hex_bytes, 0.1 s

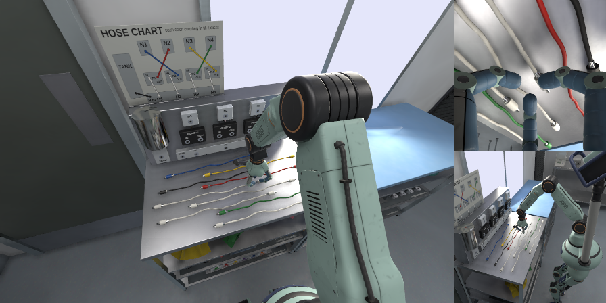R 136 662 471, 11 99 2, 69 -9 72, 24, tips 0 -21 132, 17 10 132, -17 10 131. Base. Head -15 45. Camera 695, 0 71 71, 100 0 0

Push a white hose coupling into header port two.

80B7EF86C800800800D838007E781F8268128207DA81281F800800800800800
